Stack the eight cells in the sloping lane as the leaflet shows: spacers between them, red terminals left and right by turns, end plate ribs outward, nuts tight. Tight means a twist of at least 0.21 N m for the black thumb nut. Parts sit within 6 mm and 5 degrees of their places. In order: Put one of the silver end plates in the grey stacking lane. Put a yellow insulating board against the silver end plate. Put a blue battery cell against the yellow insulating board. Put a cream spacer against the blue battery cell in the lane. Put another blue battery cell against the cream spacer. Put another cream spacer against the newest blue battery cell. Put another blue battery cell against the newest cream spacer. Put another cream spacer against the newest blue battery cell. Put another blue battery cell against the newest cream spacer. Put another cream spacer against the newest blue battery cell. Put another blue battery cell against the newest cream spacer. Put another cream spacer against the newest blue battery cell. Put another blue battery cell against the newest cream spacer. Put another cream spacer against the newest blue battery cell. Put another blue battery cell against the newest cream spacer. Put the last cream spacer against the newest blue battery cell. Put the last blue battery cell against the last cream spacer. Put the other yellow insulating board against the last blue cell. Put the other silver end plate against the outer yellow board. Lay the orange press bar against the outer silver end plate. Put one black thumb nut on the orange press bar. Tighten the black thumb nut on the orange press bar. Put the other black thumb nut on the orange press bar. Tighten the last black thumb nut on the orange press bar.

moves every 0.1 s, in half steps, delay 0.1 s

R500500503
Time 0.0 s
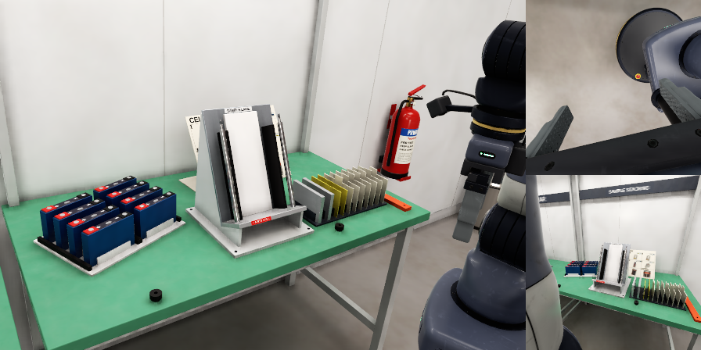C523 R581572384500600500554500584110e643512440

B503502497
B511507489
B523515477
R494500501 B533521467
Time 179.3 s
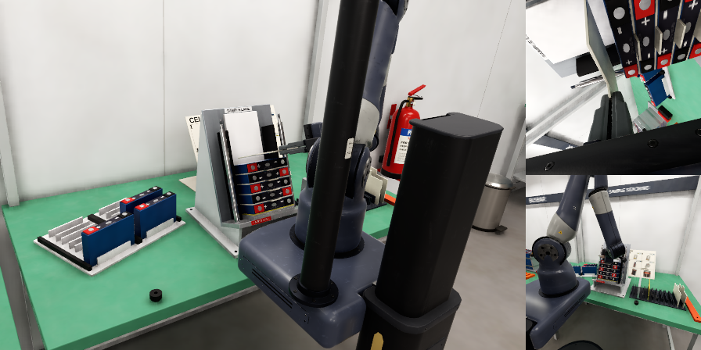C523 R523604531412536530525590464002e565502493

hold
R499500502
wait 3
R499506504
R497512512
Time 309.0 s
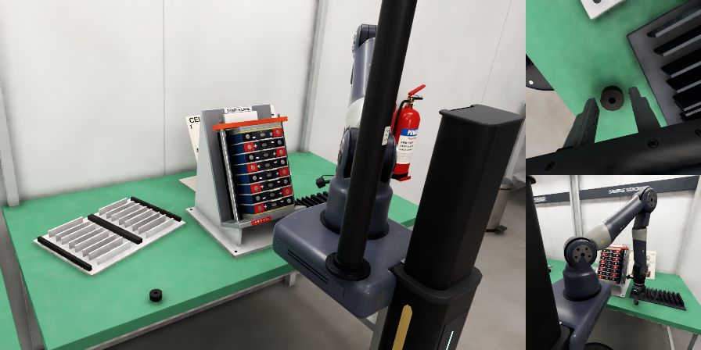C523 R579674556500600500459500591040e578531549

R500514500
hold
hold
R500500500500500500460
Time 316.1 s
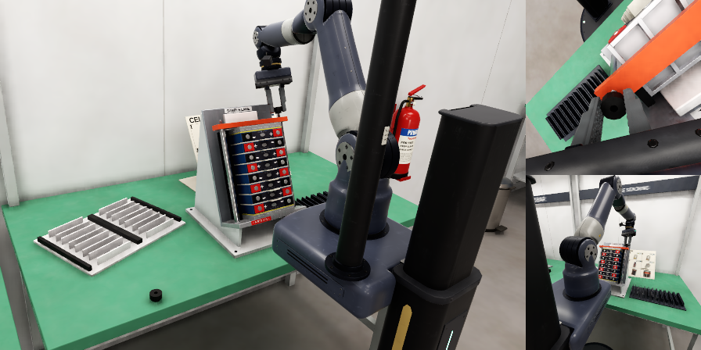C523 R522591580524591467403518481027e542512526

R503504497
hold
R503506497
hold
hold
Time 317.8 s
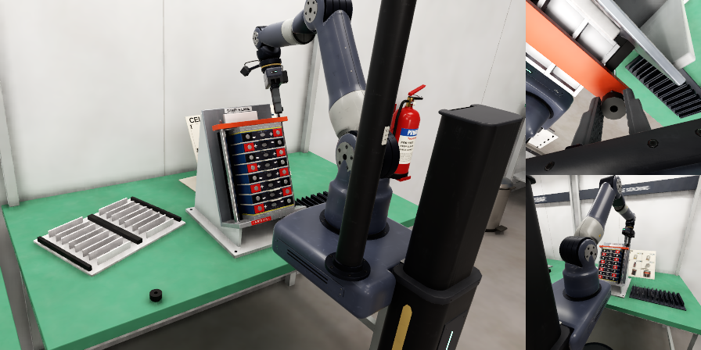C523 R522591580524591467506533594027e542511526

R503506497525604463500
R503506497525602461500
R503506497527602462500
R503506497527600462500
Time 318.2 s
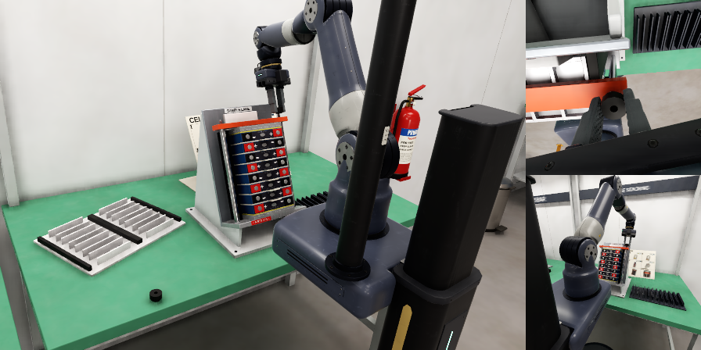C523 R522591580523591466576504565027e542512526

R505506497525600463500
R502500499525600463500
R502498499527600464500
R501498498527598464500
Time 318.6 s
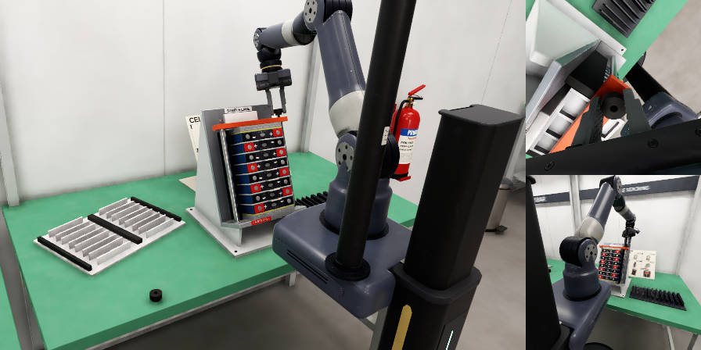C523 R522592580524591466596473493027e542512527

R501498498525598463500
R501500498525602463500
R501500498527600464500
R501498498527600464500
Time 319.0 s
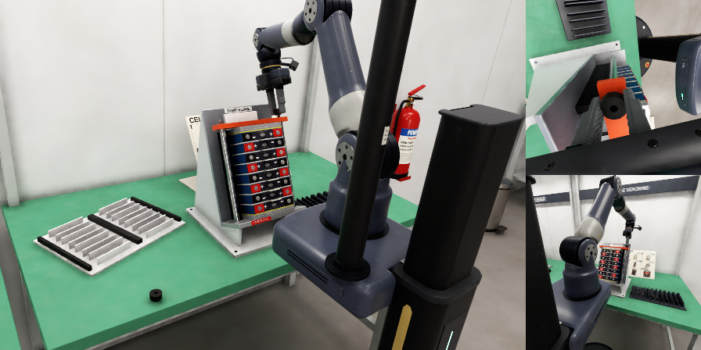C523 R522592579524591466554458427027e542512527

R500498500527598464500
R500500500527600464500
R500500500527600464500
R500500500524596465500
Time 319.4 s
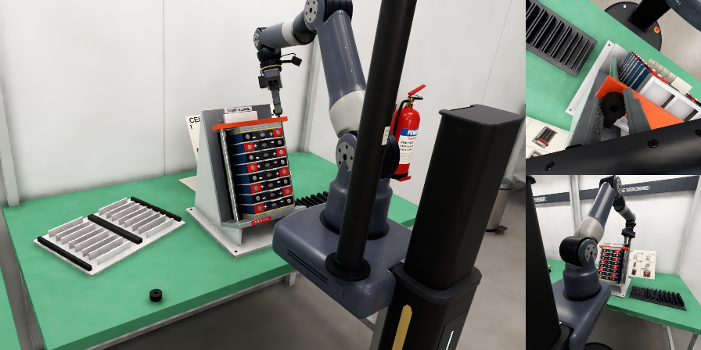C523 R522592579524591466478471407027e542512526

R499500502521580470500
R499500502517558478500
R499500502509530490500
hold
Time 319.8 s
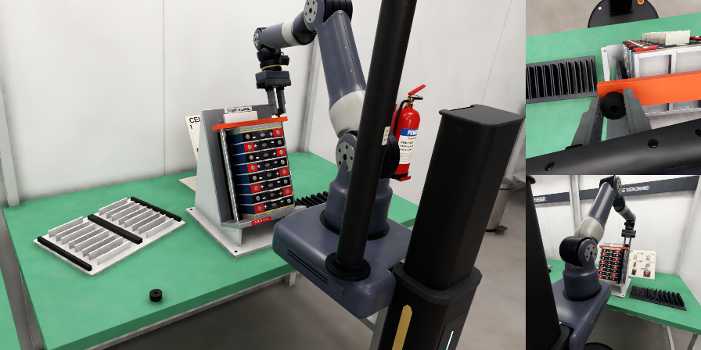C523 R522591579524591466425495434027e542512526

R501500502502502501500
hold
hold
R501502502
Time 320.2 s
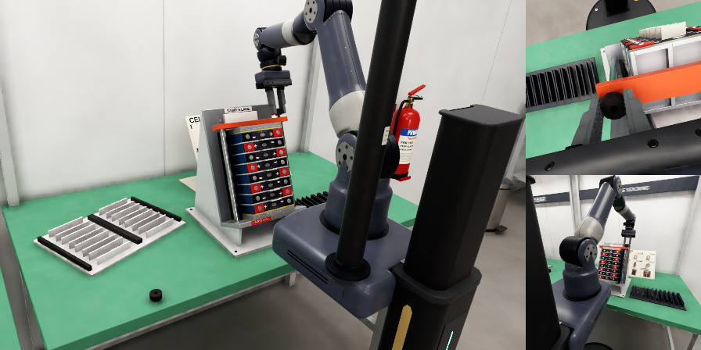C523 R522591579524591466422497438027e542512526

R502504501
hold
R502504501
R502504501
hold
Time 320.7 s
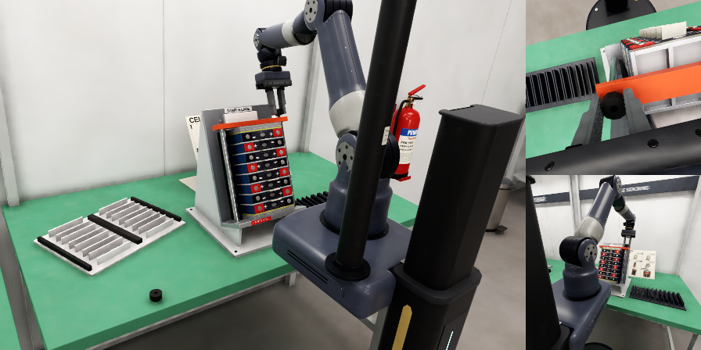C523 R522592579524591466422497438027e542512526

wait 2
R501502502
R501504502
hold
R502506501
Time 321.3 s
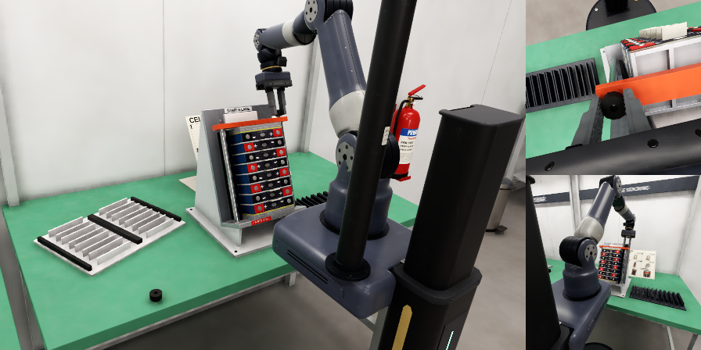C523 R522592579524591466422497438027e542511526

hold
R502508501
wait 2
R501504502
R499502504500498500515
R499500504502498501511
R501496502499496502500
R502494499495480509500
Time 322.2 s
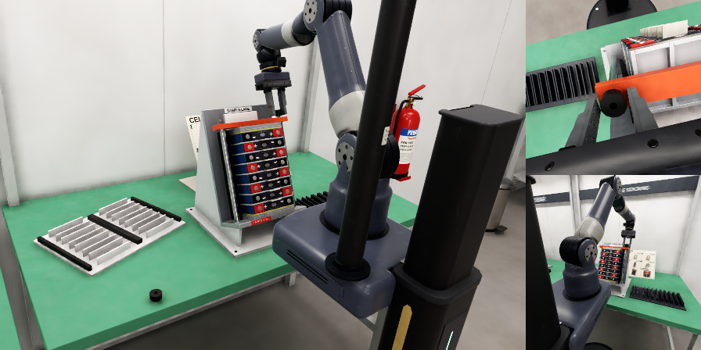C523 R522593579524591466422497437038e542512526

R502498499489456518500
R502498499482430526500
R502500499476410533500
R501500498476404535500
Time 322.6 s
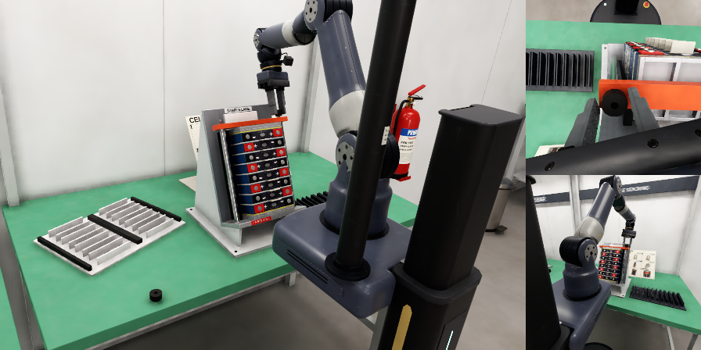C523 R522592579523591466446483417038e542511526

R501498498475400537500
R502498499475400537500
R502500499473400536500
R502500499473402536500
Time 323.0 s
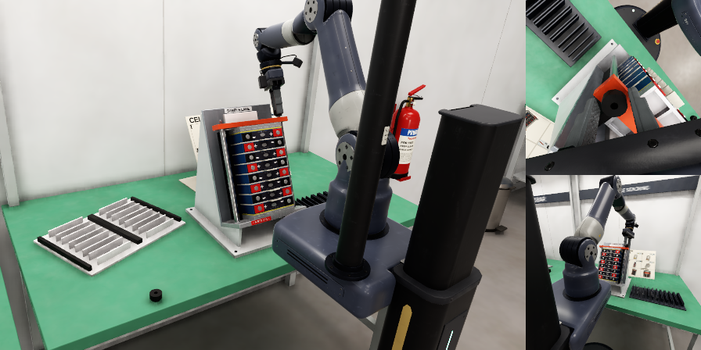C523 R522592579524591467522462410038e542511526

R501498498473400538500
R501498498475400539500
R501498498475400537500
R502498499475398537500
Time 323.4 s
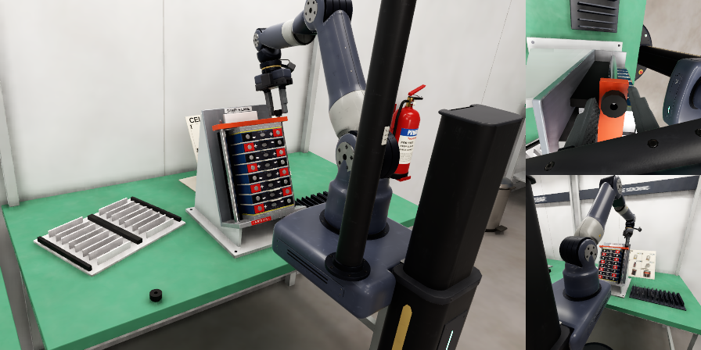C523 R522592579523591466584464460038e542511526

R502500501473400538500
R502500501473400536500
R502500501473398536500
R501498498475400537500
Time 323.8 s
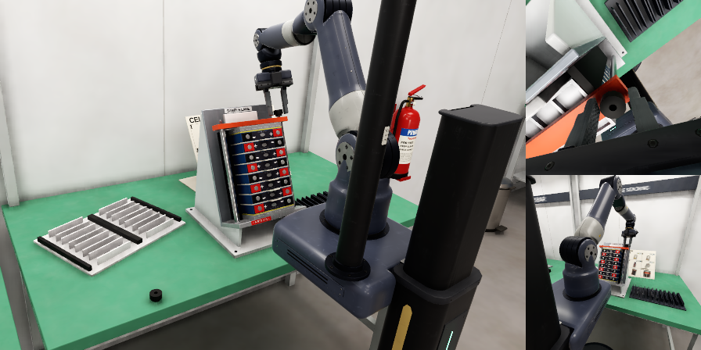C523 R522592580524591466593489536038e542512527

R503498497475400539500
R503498497475402539500
R501498498473400536500
R500500500473398536500
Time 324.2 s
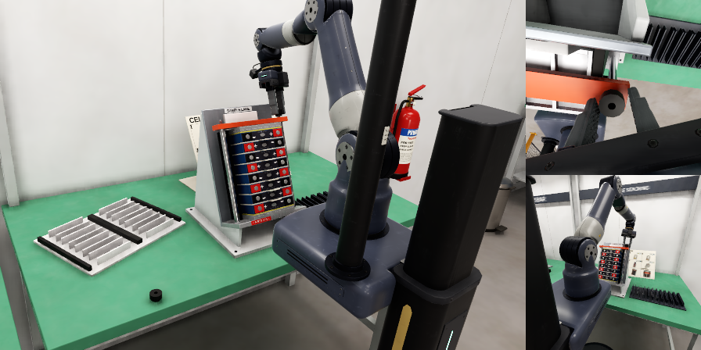C523 R522592579523591466543521588038e542511526

R501500498475400537500
R502498499475398539500
R502498499475400539500
R502500499475398539500
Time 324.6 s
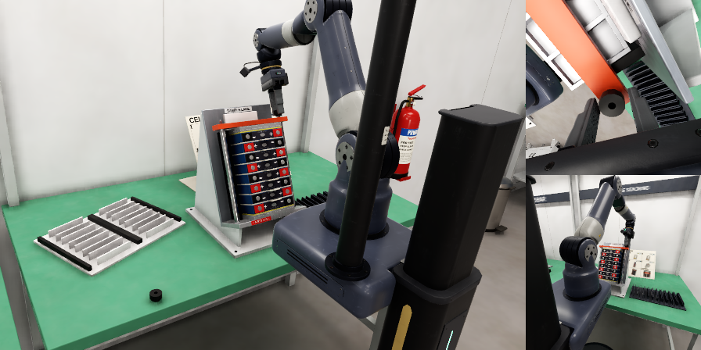C523 R522592579524591466465540585038e542512526

R502500499475398537500
R502498499475398537500
R502498499475404537500
R502498499479422530500
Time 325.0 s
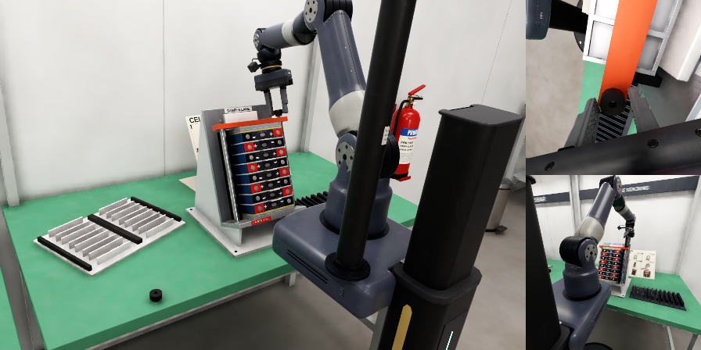C523 R522592579524591467409533526038e542511526

R501498498486444521500
R501500498493468510500
hold
hold
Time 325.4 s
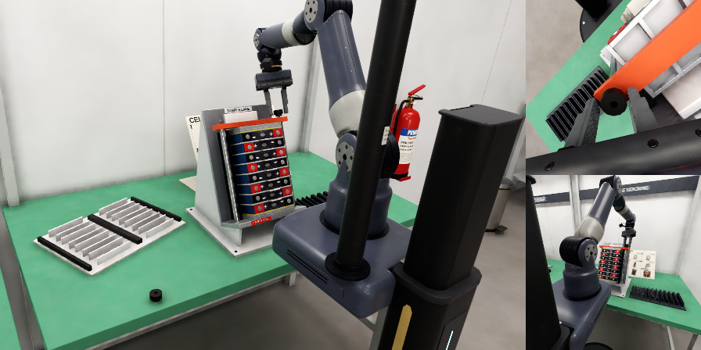C523 R522592579524591467403518481038e542511526

hold
R501498498
R499496496500500500495
hold
R501498498500500500495
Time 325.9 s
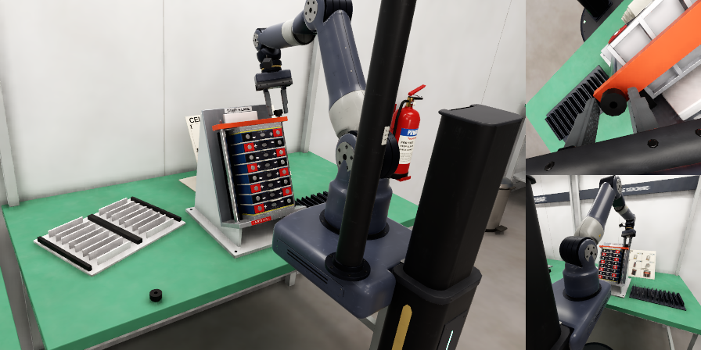C523 R522592579524591467404518481038e542511526

R502500499500500500495
hold
R502500499499500502495
hold
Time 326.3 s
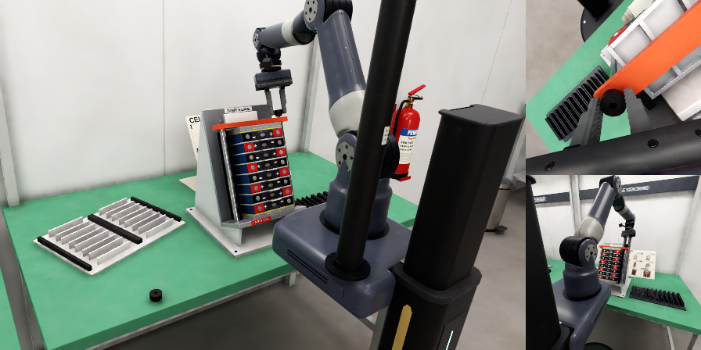C523 R522592579524591467404518481029e542511526

R502500499500500500495
R502500499500500500504
R503502497
R503506497501504498500
R503506497505522491500
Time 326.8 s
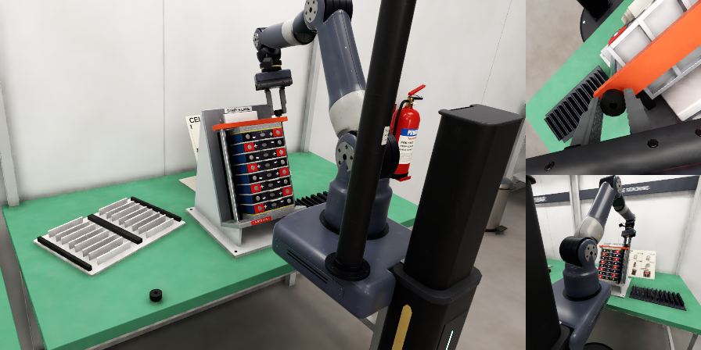C523 R522592579524591467404518481029e542511526

R503506497511544484500
R503506497517568476500
R503504497524590467500
R503504497525600463500
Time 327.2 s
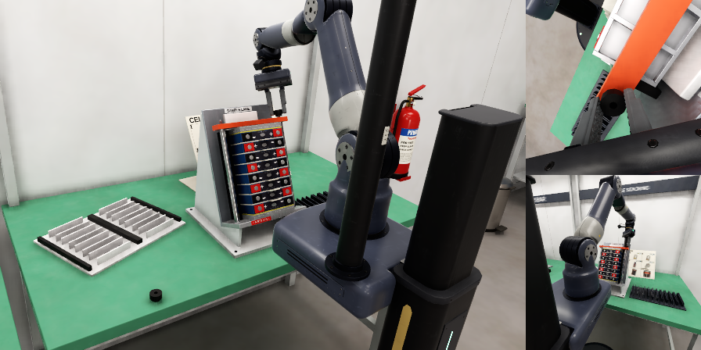C523 R522592579524591466407531521029e542511526

R503504497525602463500
R503506497525600463500
R503506497525602461500
R503506497527604462500
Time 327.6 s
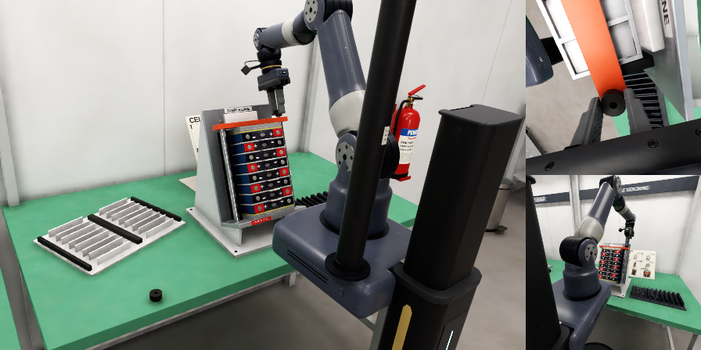C523 R522592579523591466459541581029e542511526

R503506497525600463500
R503506497525602461500
R503506497525602461500
R503506497527604462500
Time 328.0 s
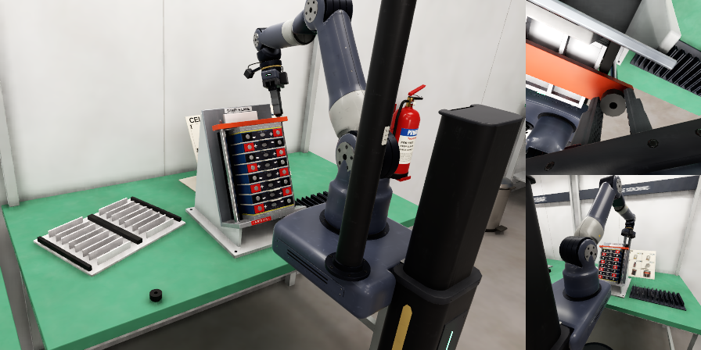C523 R522592579524591466536524590029e542511526

R503506497527602464500
R503506497525600463500
R503504497525600463500
R503504497525602461500
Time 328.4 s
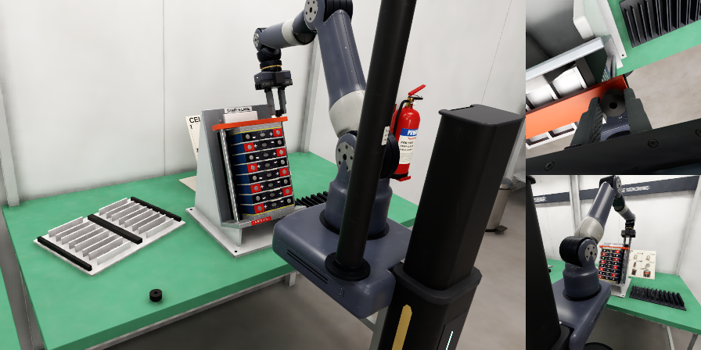C523 R522592579523591467590492542029e542511526

R503504497525604461500
R503504497527604462500
R503504497527602462500
R503504497525602461500
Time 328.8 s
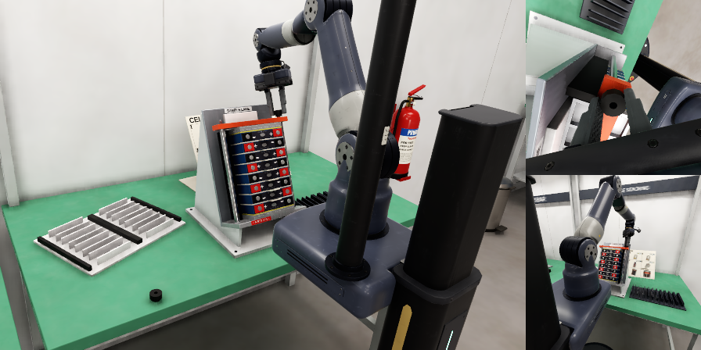C523 R522592579524591467587465466029e542511526

R503504497525602461500
R503504497527602462500
R503504497527600464500
R503504497527602462500
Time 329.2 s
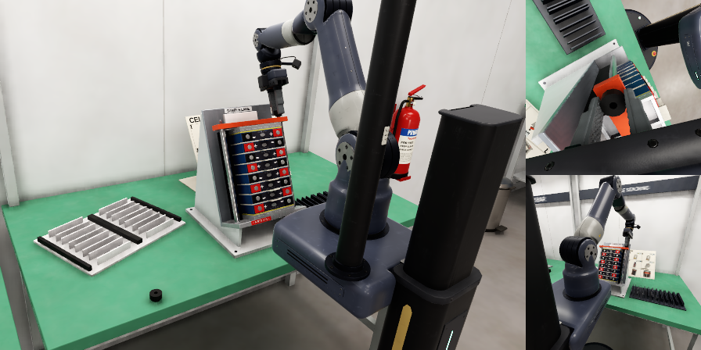C523 R522592579524591467528461412029e542511526

R503504497525602463500
R503504497527604462500
R503504497525600463500
R503504497521578470500
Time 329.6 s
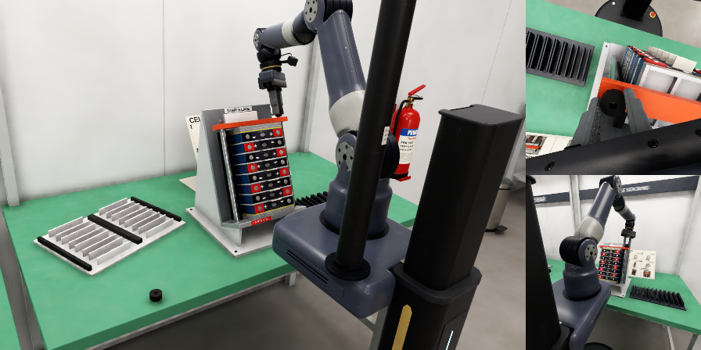C523 R522592579524591466450482415029e542511526

R503504497515558477500
R503504497508534488500
hold
hold
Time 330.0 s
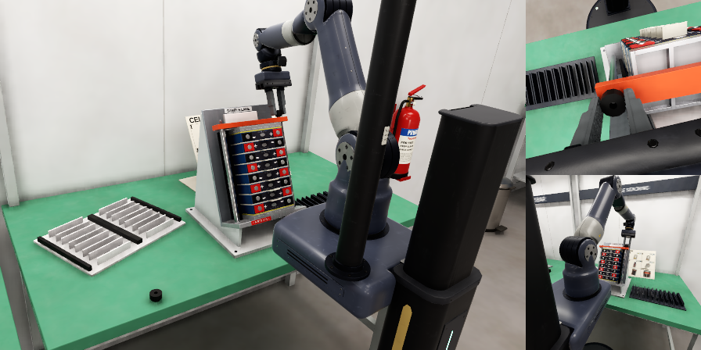C523 R522592579524591466422497437029e542511526

R503502497
R502502499500500500514
R502500499500500500509
hold
hold
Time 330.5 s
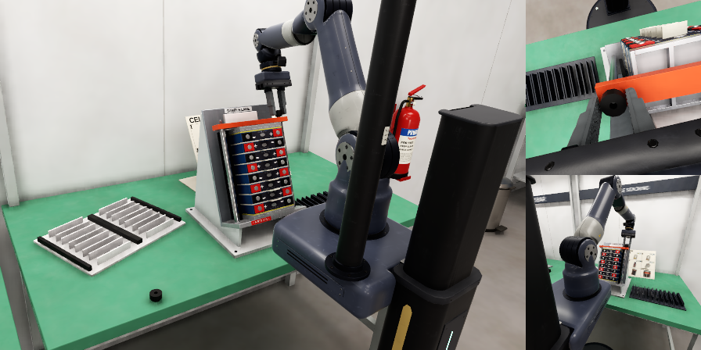C523 R522592579524591466422497437037e542511526

R501498498499496502500
R501498498495480509500
R501498498489458516500
R502500499482430526500
